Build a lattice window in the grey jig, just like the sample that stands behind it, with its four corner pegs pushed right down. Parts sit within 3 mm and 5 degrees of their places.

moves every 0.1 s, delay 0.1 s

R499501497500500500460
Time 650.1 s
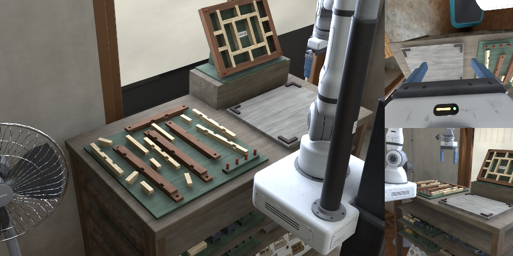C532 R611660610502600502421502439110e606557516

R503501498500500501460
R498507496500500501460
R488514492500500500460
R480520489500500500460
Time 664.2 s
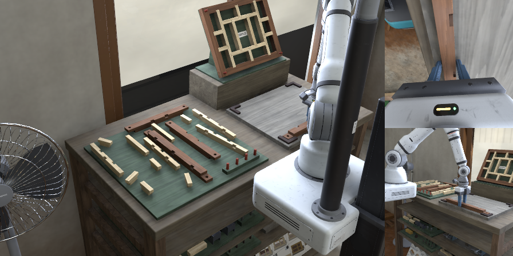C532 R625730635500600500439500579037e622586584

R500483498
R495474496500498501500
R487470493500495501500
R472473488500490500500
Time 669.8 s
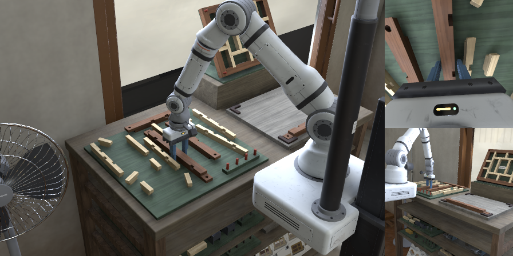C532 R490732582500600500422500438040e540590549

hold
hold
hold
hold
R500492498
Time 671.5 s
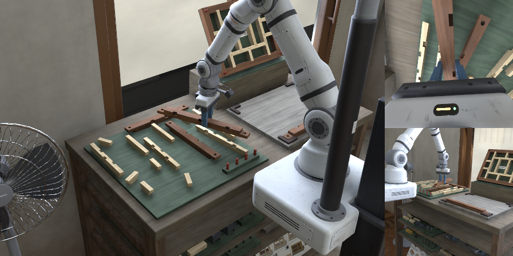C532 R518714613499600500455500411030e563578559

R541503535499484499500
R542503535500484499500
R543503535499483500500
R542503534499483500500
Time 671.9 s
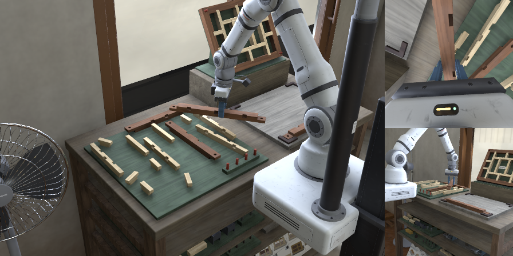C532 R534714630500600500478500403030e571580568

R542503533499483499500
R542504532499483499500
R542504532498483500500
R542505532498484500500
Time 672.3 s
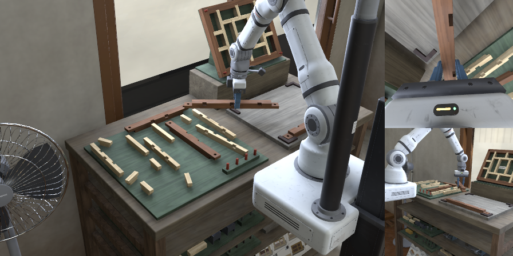C532 R550715648500600500503500400030e580583577

R542505531498484500500
R542506529498483500500
R542507528498483500500
R541508527497483500500
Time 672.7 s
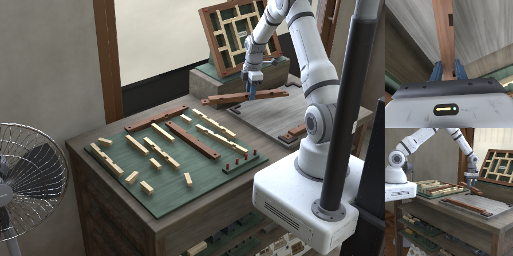C532 R566715665500600499527499404030e588589586

R541511524496484500500
R541516521496484500500
R541521518495484501500
R536527511494485501500
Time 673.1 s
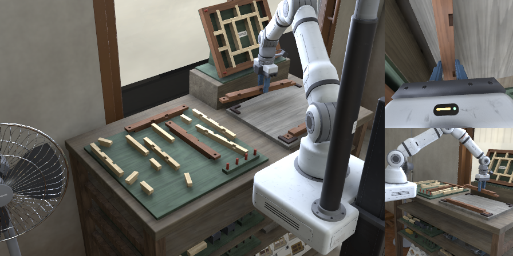C532 R581716683500600499549499413030e596599596

R530533501494488501500
R519538488494493500500
R511540478493497500500
R505537472
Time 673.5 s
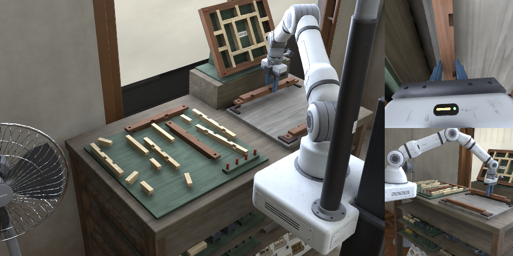C532 R591722694499600499561500421030e602611604

R503532468
R502527466
R503523465
hold
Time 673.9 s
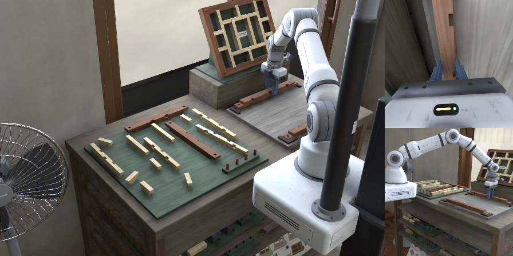C532 R592726695500600500561500421030e602615606

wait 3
R502522465
R502522464
hold
hold
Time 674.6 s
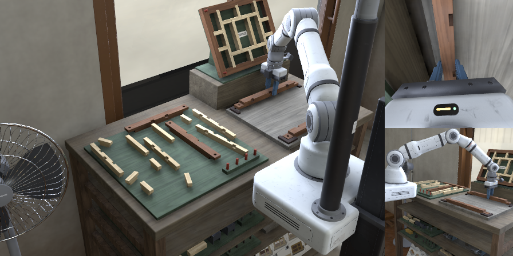C532 R592726695500600500561500421030e602615606

hold
R503522466492499500500
R503522465
R503523465
R503524465491500501500
R503525466
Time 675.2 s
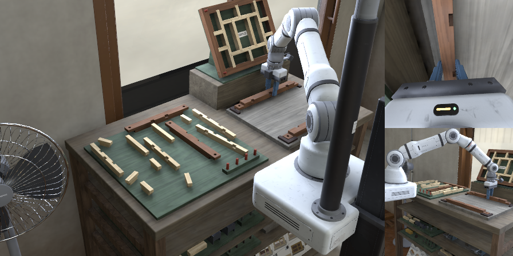C532 R592727694500600500562500421030e602614605

R504524467491500501500
R504523467
R503523467492500500500
R502525466
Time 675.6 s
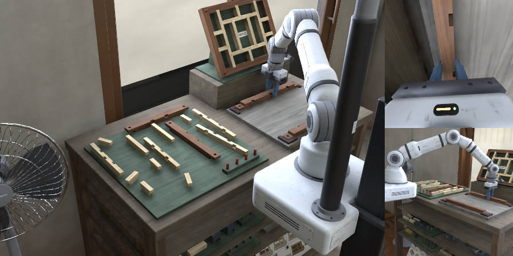C532 R592728694499600499562500421030e603616606

R501527465
R501527465
hold
hold
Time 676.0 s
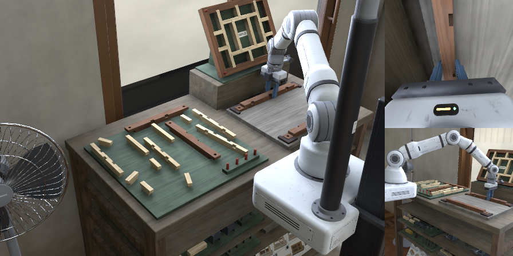C532 R592730695499600500562500421030e602617606

R502524464492500500515
R502524465492500500507
hold
R503521467
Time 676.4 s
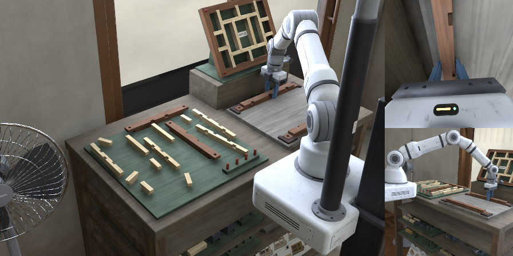C532 R592730694499600500562500421037e602617606

hold
hold
hold
hold
hold
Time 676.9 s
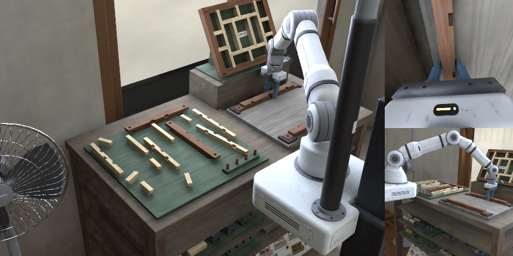C532 R592730694499600500562500421037e602617607

hold
hold
R503521466491500500500
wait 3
R502514466492500500503
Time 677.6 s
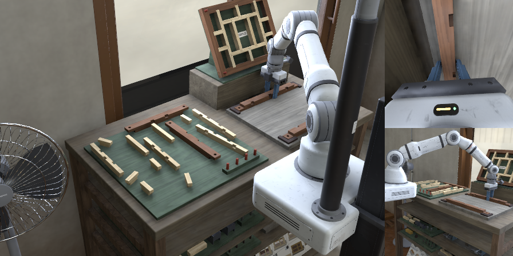C532 R592730695500600499562500421037e602617607

R501505466
R497494463492502500500
R492490458492505500500
R481490451493511500500
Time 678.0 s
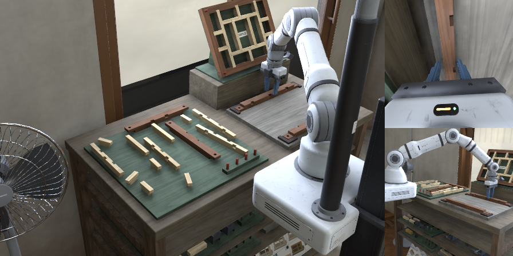C532 R591724694500600500561500421040e602613605

R471496442494516499500
R465502438494518499500
R465506439494519499500
R466508441495520500500
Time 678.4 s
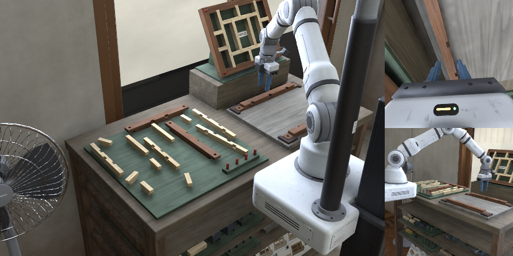C532 R579714683500600501544501410040e596599596

R466509443496519499500
R466508444496519499500
R466508446496519499500
R466507447497520500500
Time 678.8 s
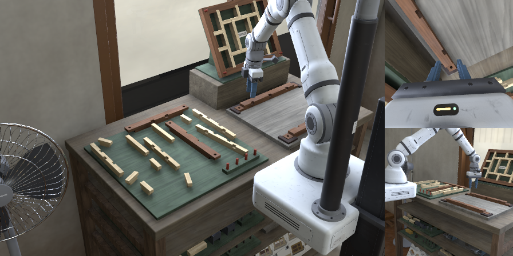C532 R561714664500600501513501401040e585588585

R466506448497520499500
R467505449497519499500
R467505450497519499500
R468505450498519499500
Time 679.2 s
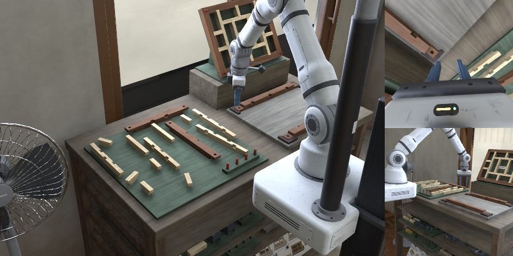C532 R546714649500600501489501401040e579584578

R468504450498519499500
R467504451498520499500
R467504453498520499500
R468505453498520499500
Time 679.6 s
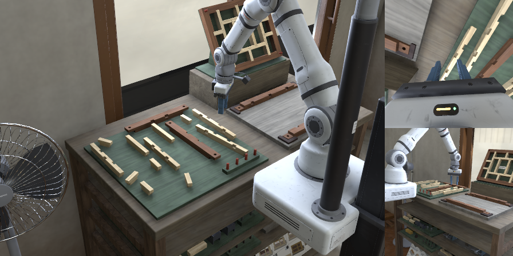C532 R531714632500600501461501408040e571581570

R468505453499519499500
R468505454499519499500
R468506456499519499500
R472510460499518499500
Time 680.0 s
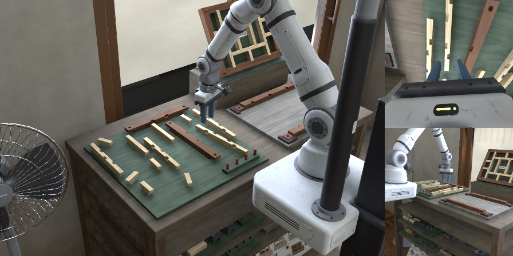C532 R515714616500600501438501422040e562580561

R477514465499515499500
R488519476499509500500
R497523487499504500500
R503520495
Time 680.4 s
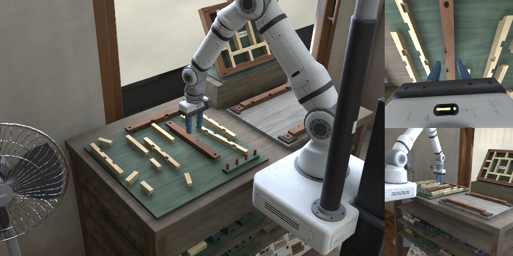C532 R503719604500600501423501436040e554582557

R505514496
R505507496
R505504495
hold
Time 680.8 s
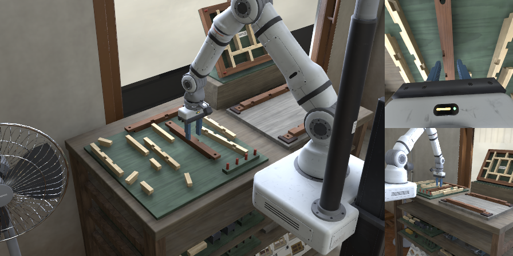C532 R503724604500600500422500437040e552585559

hold
R505506495
R505510495
R505515495
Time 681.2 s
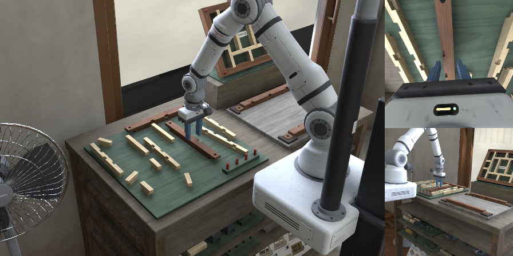C532 R503725604500600500422500437040e552586559

R505517495
R505516495500501499500
R505513495
R504509494
